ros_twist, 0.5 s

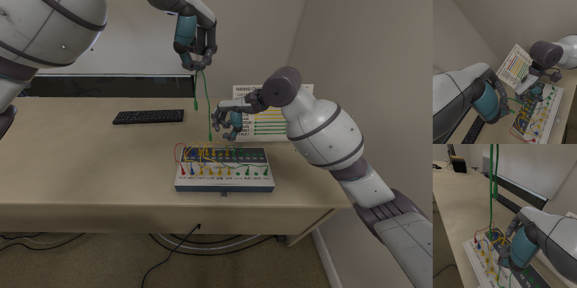R 653 -18 248, -20 31 -93, 83 56 0, 12, tips 24 35 133, 26 81 135, 9 54 93. L 645 43 477, 0 0 -100, -81 58 0, 0, tips 24 -48 134, 28 -65 135, 9 -56 79. Base. Head 0 45. Camera 225 0 628, 71 0 -71, 0 -100 0

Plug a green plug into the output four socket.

right_twist: {linear: {x: 0.000, y: 0.000, z: 0.000}, angular: {x: 0.00, y: 0.00, z: 0.00}}
right_gripper: {position: 0.012}
right_thumb: {thumb_x: 0.000, thumb_y: 0.000, thumb_z: 0.000}
right_index: {index_x: 0.000, index_y: 0.000, index_z: 0.000}
right_middle: {middle_x: 0.000, middle_y: 0.000, middle_z: 0.000}
left_twist: {linear: {x: 0.000, y: 0.000, z: 0.000}, angular: {x: 0.00, y: 0.00, z: 0.00}}
left_gripper: {position: 0.000}
left_thumb: {thumb_x: 0.000, thumb_y: 0.000, thumb_z: 0.000}
left_index: {index_x: 0.000, index_y: 0.000, index_z: 0.000}
left_middle: {middle_x: 0.000, middle_y: 0.000, middle_z: 0.000}
cmd_vel: {linear: {x: 0.000, y: 0.000}, angular: {z: 0.000}}
head: {pan: 0.00, tilt: 0.00}
